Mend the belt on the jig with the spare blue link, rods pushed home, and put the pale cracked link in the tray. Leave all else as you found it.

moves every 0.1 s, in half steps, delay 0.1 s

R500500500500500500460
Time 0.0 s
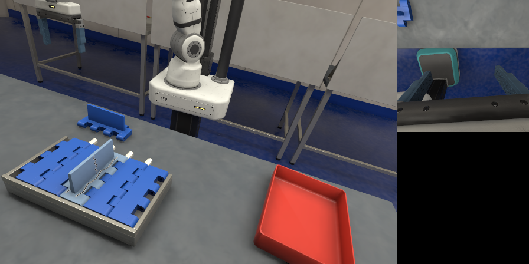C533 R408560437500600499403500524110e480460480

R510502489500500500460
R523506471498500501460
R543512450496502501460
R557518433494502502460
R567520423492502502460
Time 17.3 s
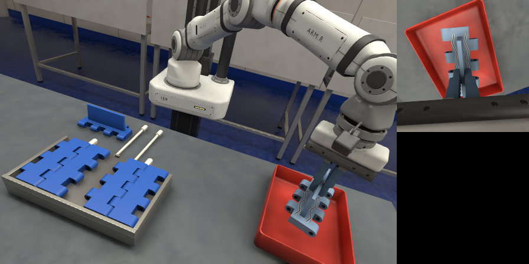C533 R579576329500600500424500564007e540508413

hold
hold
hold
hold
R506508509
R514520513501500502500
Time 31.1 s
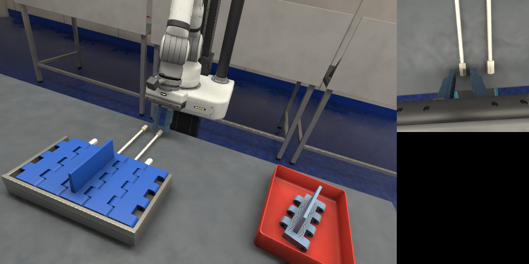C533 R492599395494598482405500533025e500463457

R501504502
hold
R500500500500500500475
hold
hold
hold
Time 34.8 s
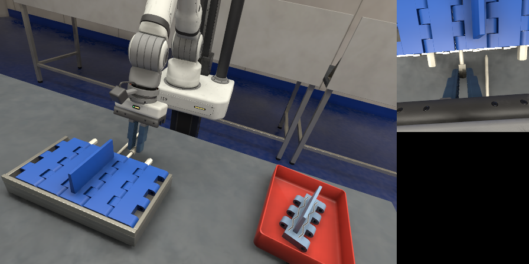C533 R481593361494598480405500532012e495471441

R491498473
hold
R499498496
hold
hold
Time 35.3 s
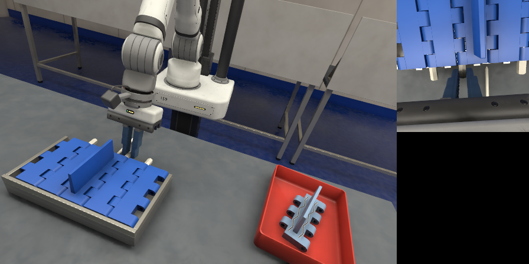C533 R479592356493598480405500532012e494473437

R499500498500502500514
R499500498500502500513
R500500500500500500500
hold
R503496510
R506488521
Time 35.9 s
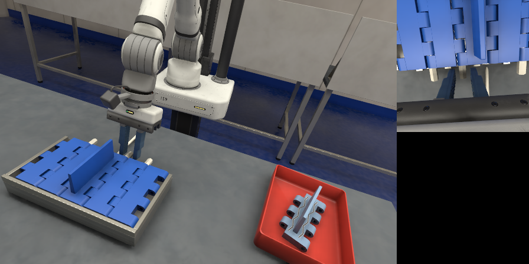C533 R479592356493598480405500532025e494473437

R511484541500500500505
R512488561
R508496577
R502506588
R500512595502500499500
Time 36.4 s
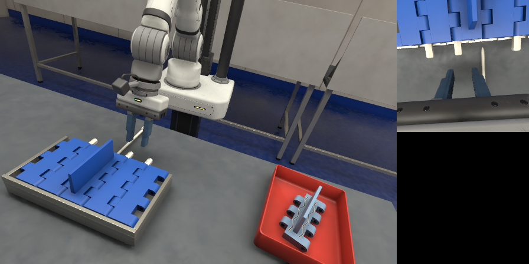C533 R481590368493598480405500532030e496468447

R500514595
R501514593
R500514587502500499500
R501510574
R501508558502502499500
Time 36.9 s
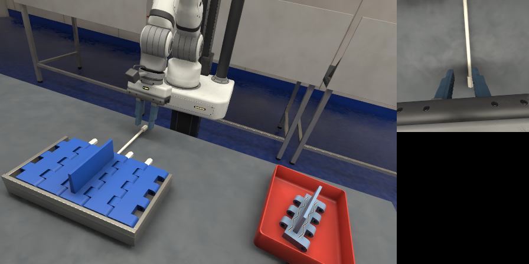C533 R481594393494598481405500532030e496462460

R499506537
R500504516
R501500504
hold
hold
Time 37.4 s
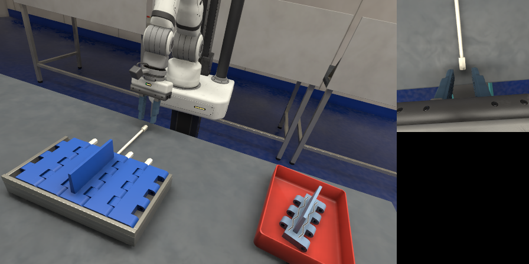C533 R481595401494598481406500533030e497460464

R496510493502498499495
R495520487
R497526488
R499524496
R500514500
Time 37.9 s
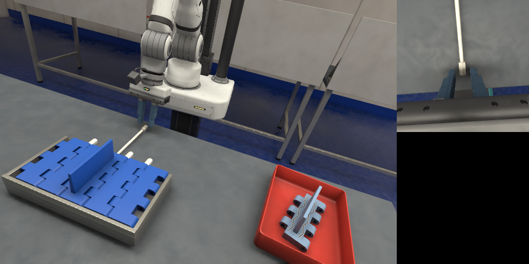C533 R480598399494598482405500532025e495462459

R500506500
hold
R500500500500500500475
hold
hold
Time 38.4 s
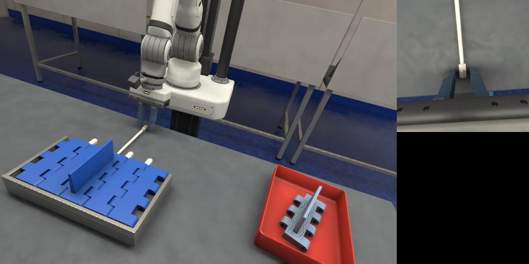C533 R480600399494598482405500532023e495463457

hold
R500496500
R499484498
R499468496498500501500
R497462497
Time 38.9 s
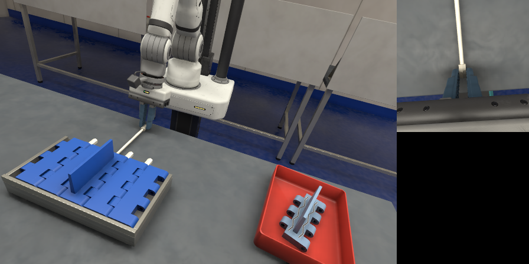C533 R480599399494598482405500532012e495463458

R497464497498500501500
R499478498498500501500
hold
R500498500
hold
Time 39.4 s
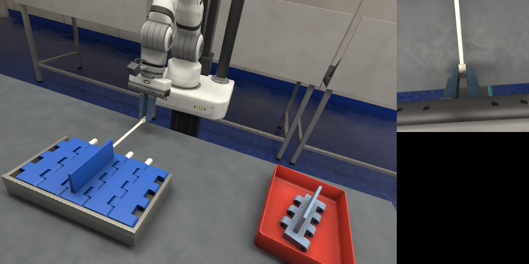C533 R480592399493598480405500532012e497460465

R499500498
R498500492
R494500485
R491500482
R493500481
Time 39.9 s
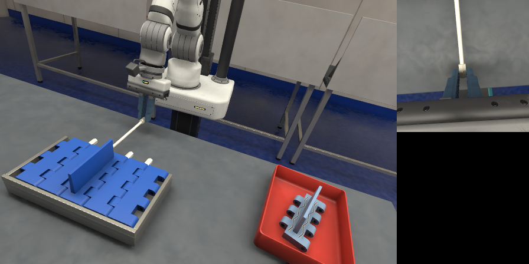C533 R479592397494598481405500532012e496461464

hold
R499500496
hold
hold
R494500485
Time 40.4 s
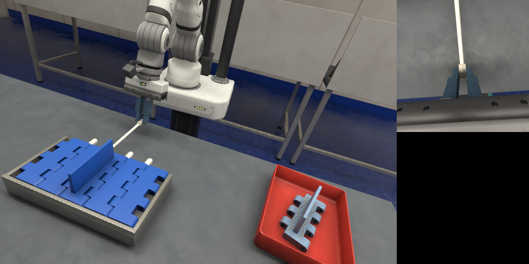C533 R478592394494598481405500532012e496461462

R488498468
R483500451
R480500441
R476500432
R474500426
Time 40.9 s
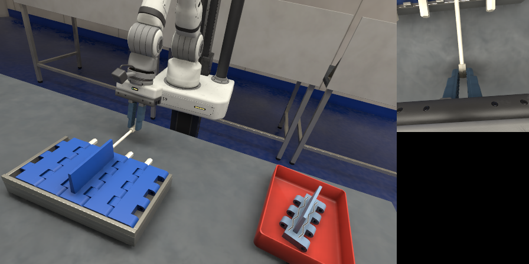C533 R474592383494598481405500532012e494464455

R474500424
R475500428
R478500438
R482500449
R486498462
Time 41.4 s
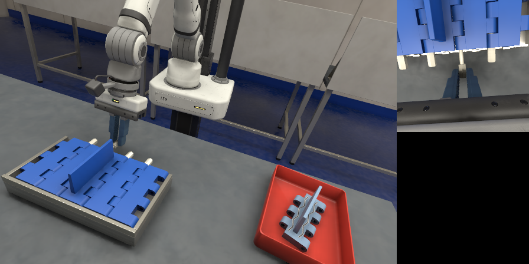C533 R468592365494598481405500532012e490470443

R491498473
R495498487
hold
hold
hold
R499498498499500502514
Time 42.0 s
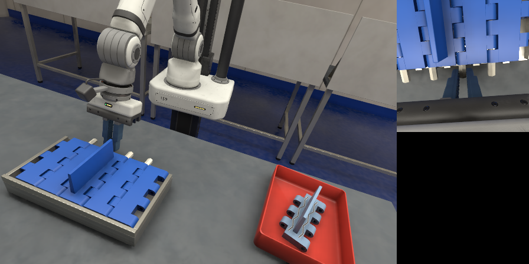C533 R467592361494598481405500532012e489473439

R499498498499500502513
hold
hold
R500500500
hold
R502494508
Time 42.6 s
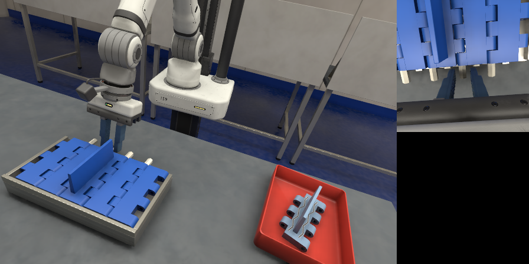C533 R467592360493598480405499532025e489473439

R507482521
R513464536500500500540
R517448549500500500540
R518436553500500500540
R518430551500500500540
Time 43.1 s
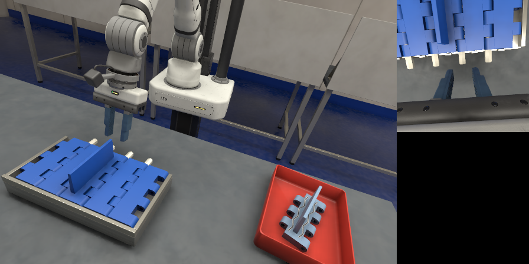C533 R469586367493598480405499532037e491468448

R515434542500500500540
R511448532502500499540
R507468521502500499540
R503486510502500499537
hold
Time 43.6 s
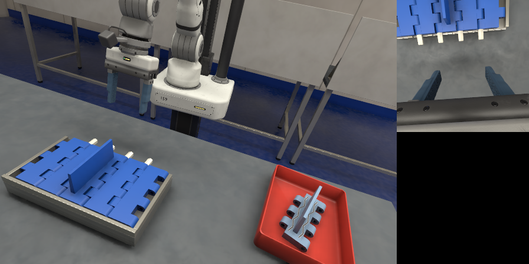C533 R472571377493598480405499532082e496461463

hold
hold
hold
hold
hold
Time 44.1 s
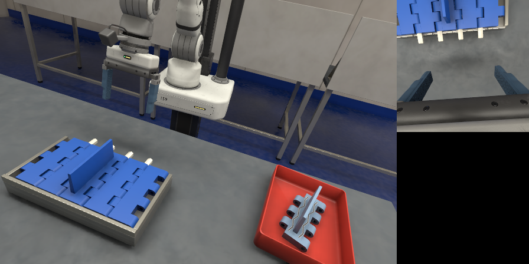C533 R472570377493598481405499532110e496461464

hold
hold
hold
hold
hold
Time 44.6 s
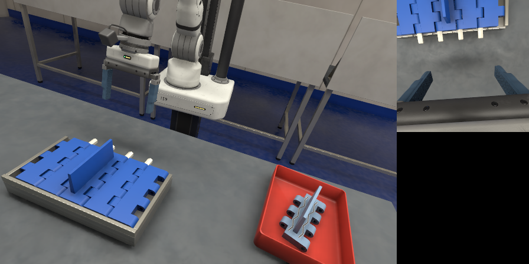C533 R472570377493598481405499532110e496461464

done
